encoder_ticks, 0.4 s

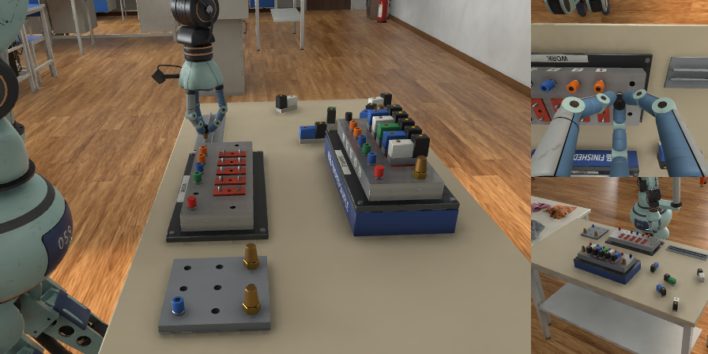R joints -32 15 121 -9 37 -18, 328 211 923, 0 -1 -100, 54 84 -1, 10, tips 0 -13 146, 11 7 146, -11 6 146. Torso joints 255. Base. Camera 381 -812 1294, 7 89 -44, 100 -9 -2
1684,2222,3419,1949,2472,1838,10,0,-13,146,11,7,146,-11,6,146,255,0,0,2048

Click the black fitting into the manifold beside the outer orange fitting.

1663,2267,3404,1951,2442,1866,0,0,-2,140,-3,-1,137,2,-2,138,255,0,0,2048
